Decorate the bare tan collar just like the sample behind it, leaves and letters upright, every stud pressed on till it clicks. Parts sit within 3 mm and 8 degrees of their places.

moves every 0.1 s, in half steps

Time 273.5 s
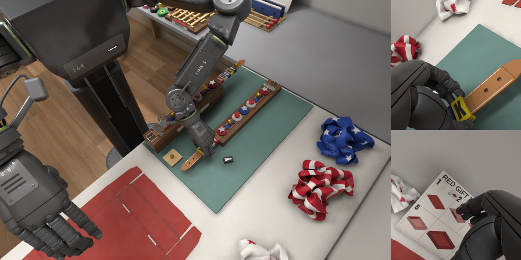C556 R448578273500600500566500425081t513490603i518589604m503589605r489590602l476588586e358547299 L489667342500600500431500573027t513481605i520440605m504441606r492464549l482466544e515581405

L501498503r500500501
hold
hold
hold
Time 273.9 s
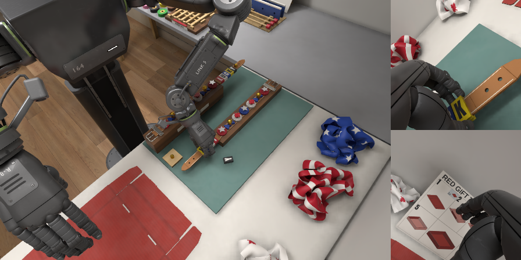C556 R448578272500600500566500425081t513490603i518589604m503589605r489590602l476588586e358547299 L489667342500600500431500573028t513481605i520440606m504441606r492465550l482466545e516581405

hold
Lt500496499
Lt500498500i500501500m500501500
Lt500501500i500499500m500499500
Lt500501500i500498500
Lt500502500i500498500m500498500
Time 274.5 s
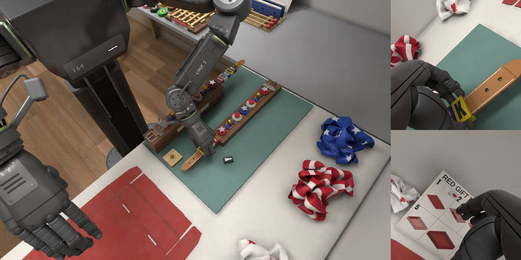C556 R448578272500600500566500425081t513490603i518589604m503589605r489590602l476588586e358547299 L489667342500600500431500573030t513483605i520439606m505440606r492465550l482466545e516581405

Lt500502500i500497500m500497500
Lt500503500i500497500m500497500
Lt500502500m500497500r500500502l500500501
Lt500501500l500500503
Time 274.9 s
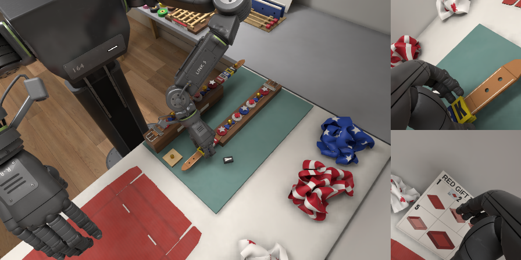C556 R448578272500600500566500425081t513490603i518589604m503589605r489590602l476588586e358547299 L489667342500600500431500573036t512485605i520436606m505437606r492465550l482466545e516581405

hold
L501496503m501500500r500500502
L502484501500506500500l500500501
L504468502500512500500r500500502l500500501
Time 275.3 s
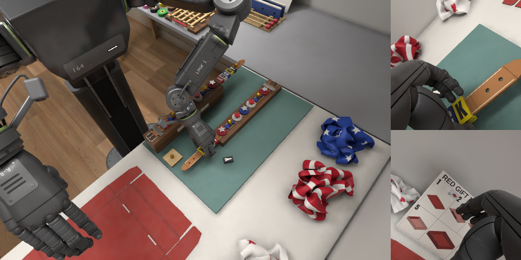C556 R448578272500600500566500425081t513490603i518589604m503589605r489590602l476588586e358547299 L489667342500600500432500573036t512485605i520436606m505436606r492465553l482466548e516580405

L507462499500524500500l500500501e512480529
L510466498500534500500l500500501e520486544
L513474498500542500500r500501501e520500551
L515480497500546500500e519502551
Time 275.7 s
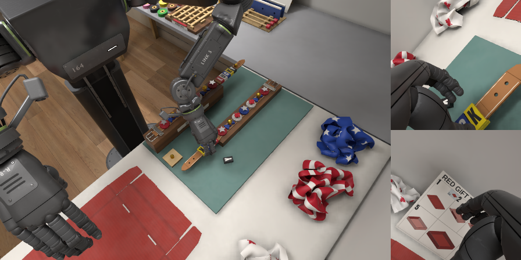C556 R448578272500600500566500425081t513490603i518589604m503589605r489590602l476588586e358546299 L490661342500600500445500584036t512486605i520436606m506436606r492465554l482466549e518577412

L515486497500546500500e515498544
L516488495499546502500r500501501e512498541
L515490497499546502500l500501501e508496532
L515492497499546502500e507490526
